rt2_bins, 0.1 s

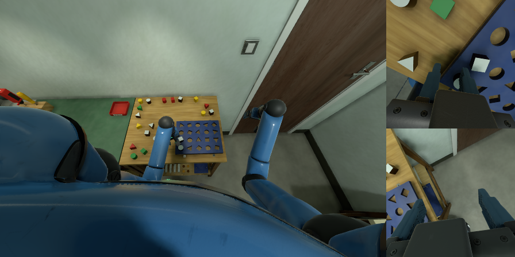R 586 -215 1029, 43 0 -90, 0 -100 0, 94. L 394 234 862, 0 -1 -100, 65 -76 0, 35. Base. Camera 95 17 1636, 48 13 -87, 25 -97 0

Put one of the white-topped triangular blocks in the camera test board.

0 128 128 128 128 128 128 0 113 139 128 128 128 127 125 128 128 128
